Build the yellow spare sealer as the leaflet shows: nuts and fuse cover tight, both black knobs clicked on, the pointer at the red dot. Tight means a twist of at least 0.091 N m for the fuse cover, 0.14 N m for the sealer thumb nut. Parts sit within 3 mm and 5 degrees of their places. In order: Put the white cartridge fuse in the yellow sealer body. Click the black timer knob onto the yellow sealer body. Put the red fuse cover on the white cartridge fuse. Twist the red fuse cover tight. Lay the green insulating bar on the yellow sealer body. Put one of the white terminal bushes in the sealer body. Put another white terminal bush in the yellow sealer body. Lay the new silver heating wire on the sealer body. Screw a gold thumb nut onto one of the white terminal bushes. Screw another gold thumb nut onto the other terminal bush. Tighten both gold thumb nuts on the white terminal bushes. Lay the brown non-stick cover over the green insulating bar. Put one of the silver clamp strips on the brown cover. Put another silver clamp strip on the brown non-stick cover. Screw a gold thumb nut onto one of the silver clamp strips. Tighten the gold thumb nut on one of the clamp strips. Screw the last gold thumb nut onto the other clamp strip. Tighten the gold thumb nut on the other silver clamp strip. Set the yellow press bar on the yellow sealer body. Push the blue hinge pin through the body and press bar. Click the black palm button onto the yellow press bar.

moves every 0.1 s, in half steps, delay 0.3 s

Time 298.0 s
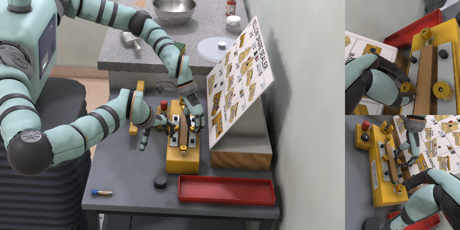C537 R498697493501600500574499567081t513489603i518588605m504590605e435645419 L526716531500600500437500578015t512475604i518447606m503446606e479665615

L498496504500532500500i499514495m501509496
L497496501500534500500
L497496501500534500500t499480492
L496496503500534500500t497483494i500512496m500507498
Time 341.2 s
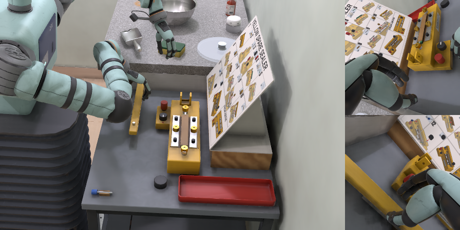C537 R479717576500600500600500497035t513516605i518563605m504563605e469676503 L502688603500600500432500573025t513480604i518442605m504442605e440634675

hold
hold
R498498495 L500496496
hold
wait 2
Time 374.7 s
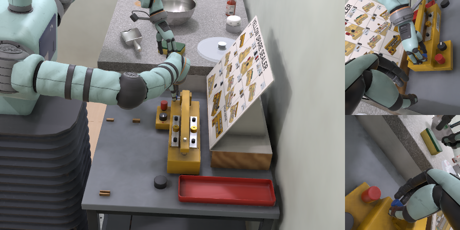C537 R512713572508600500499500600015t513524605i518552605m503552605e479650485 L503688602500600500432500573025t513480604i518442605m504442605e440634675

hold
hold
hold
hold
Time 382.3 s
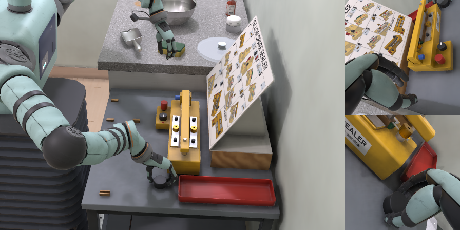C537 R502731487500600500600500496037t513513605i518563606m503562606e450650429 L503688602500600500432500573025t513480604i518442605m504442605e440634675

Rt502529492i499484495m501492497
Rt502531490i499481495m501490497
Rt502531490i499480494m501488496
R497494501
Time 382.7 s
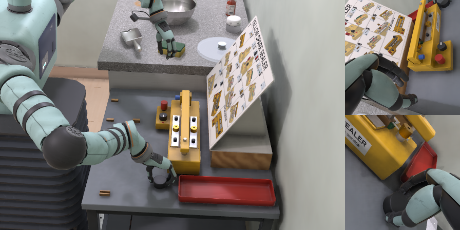C537 R502731487500600500600500496034t513515605i518561605m503561605e450650429 L503688602500600500432500573025t513480604i518442605m504442605e440634675

R497480501i499479494
R499462502
R501440507
R502418519e507452503
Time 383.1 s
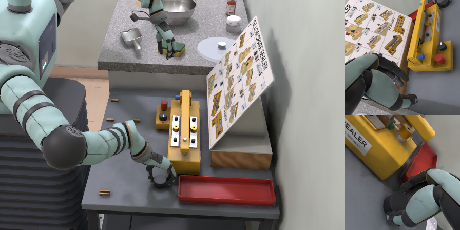C537 R501730487500600500600500496033t513516605i518561605m503561605e450650429 L503688602500600500432500573025t513480604i518442605m504442605e440634675

R506408545e525452518
R514406569e543456536
R530414572e550462548
R545428563498500499500e549468552
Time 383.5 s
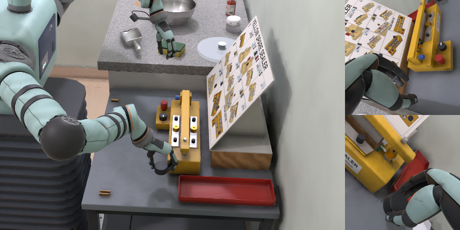C537 R502716490500600500600500496032t513516605i518561605m503561605e450643428 L503688602500600500432500573025t513480604i518442605m504442605e440634675

R555454539
R557478516
R542494504
R524504500
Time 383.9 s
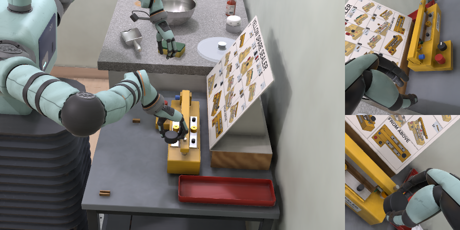C537 R510699504500600500600500496032t513516605i518560605m503561605e459634437 L503688602500600500432500573025t513480604i518442605m504442605e440634675

R509504500
R501500498
hold
hold
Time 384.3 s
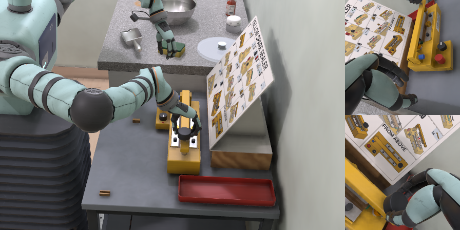C537 R519699506500600500600500496032t513516605i518560605m503561605e463634442 L503688602500600500432500573025t513480604i518442605m504442605e440634675

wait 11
R499498497
R499500497
R499504497
R498508499
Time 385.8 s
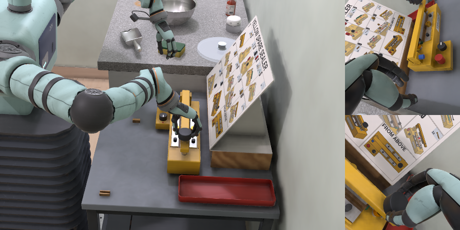C537 R519699506500600500600500496032t513516605i518560605m503561605e463634442 L503688602500600500432500573025t513480604i518442605m504442605e440634675

R498508499
R498508499
R498510499
R498510499
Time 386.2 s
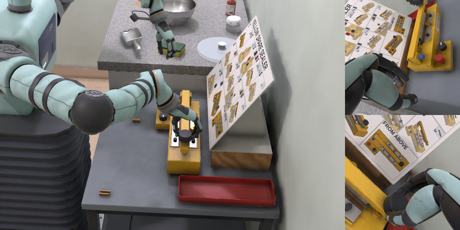C537 R519701505500600500600500496032t513516605i518560605m503561605e463635442 L503688602500600500432500573025t513480604i518442605m504442605e440634675

R498508499
R496508498
R498512499t504531490
R498512499
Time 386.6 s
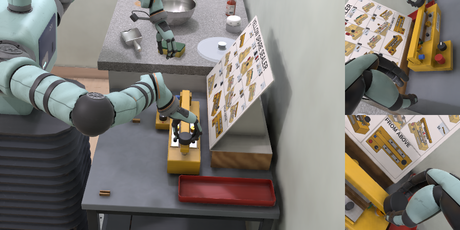C537 R519703505500600500600500496032t513516605i518560605m503561605e464637442 L503688602500600500432500573025t513480604i518442605m504442605e440634675

hold
hold
hold
R499502497t502517496i499489497m500494498
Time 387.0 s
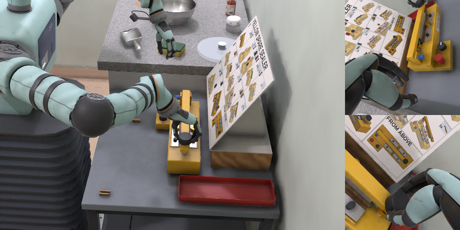C537 R519705505501600500600499496030t513517605i518559605m503560605e464638442 L503688602500600500432500573025t513480604i518442605m504442605e440634675

R499496497t500502500i500499500m500499500
R499484497t500499500i500501500m500501500
R495472496t500499500i500501500m500502500
R483466479t500499500i500502500m500502500
R469466459500502500500t499499500i500502500m500502500
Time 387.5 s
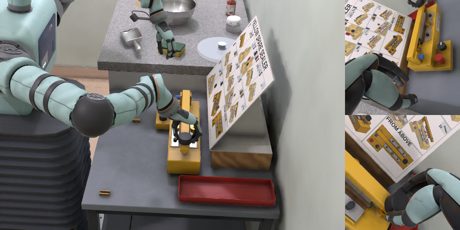C537 R519704505500600500600500496033t514515605i518561605m503561605e464638442 L503688602500600500432500573025t513480604i518442605m504442605e440634675

R452478438t499495500i499506500m500506500
R440490421501500503500t499496500i499505500m500505500
R440496421t499498500
R447496429
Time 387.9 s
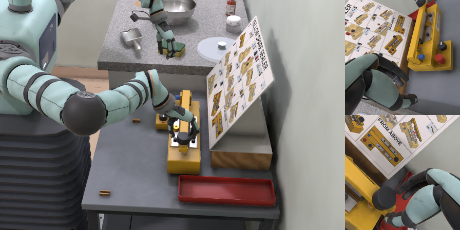C537 R515698499501600500600499496038t514513605i518563606m503563605e460634437 L503688602500600500432500573025t513480604i518442605m504442605e440634675

R455496441
R462496453
R473496468
R483498481
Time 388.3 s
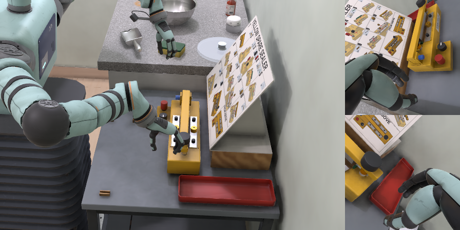C537 R503697483500600500600500496045t513510605i518568606m503568605e443630425 L503688602500600500432500573025t513480604i518442605m504442605e440634675

R491498491
R497498496499500502500
hold
hold
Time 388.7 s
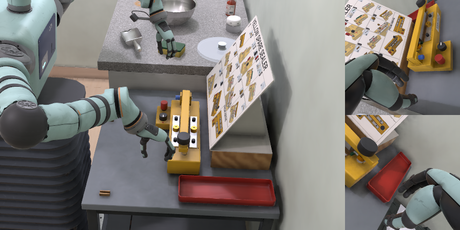C537 R498697477500600500600500496045t513510605i518568606m503568605e434628420 L503688602500600500432500573025t513480604i518442605m504442605e440634675

R506496511t500498500i500503500m500503500e516498508
R515496525t500492500i500508500m500509500e533500515
R526498539i500508500
R537500553
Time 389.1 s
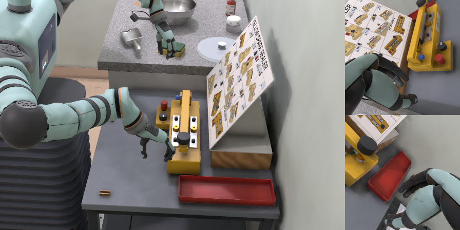C537 R498697477499600500600501496045t513510605i518568606m503568605e434628420 L503688602500600500432500573025t513480604i518442605m504442605e440634675

R548500567
R555500577499500497500
R553498576
R547500569
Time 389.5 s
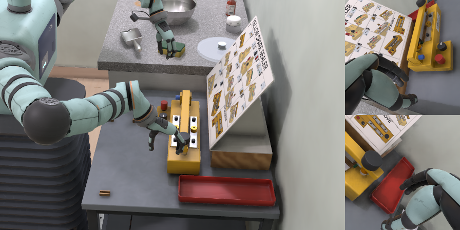C537 R506698487498600500600502496061t512503605i518576606m503576605e444629425 L503688602500600500432500573025t513480604i518442605m504442605e440634675

R533512551
R522522533
R511524514
R501520503
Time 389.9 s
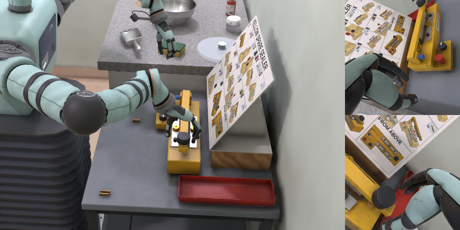C537 R517699502499600499600501496062t513502605i518576606m503577605e460633438 L503688602500600500432500573025t513480604i518442605m504442605e440634675

R496510498
R496502498
hold
hold
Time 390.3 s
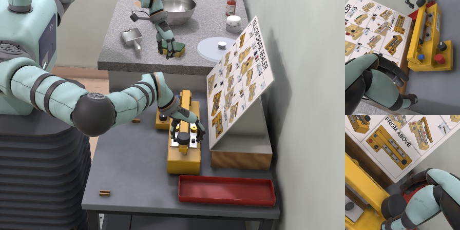C537 R519704505499600499600501496062t513502605i518576606m503577605e464637442 L503688602500600500432500573025t513480604i518442605m504442605e440634675

hold
R503496499
R508496497
R510498498e506496507
R507498499
